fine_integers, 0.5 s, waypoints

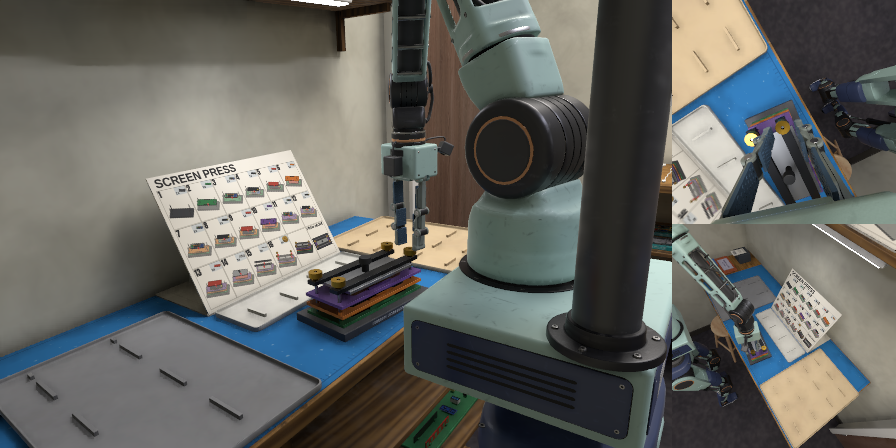R 328 -247 130, 0 0 -100, -96 28 0, 37. Base. Camera -140 562 430, 60 -75 -28, -79 -62 -5
32815,-24703,12992,-18861,25102,43,3719,0,0,0

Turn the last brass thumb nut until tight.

32756,-24959,11665,-26434,17033,-51,22,1,-8,0
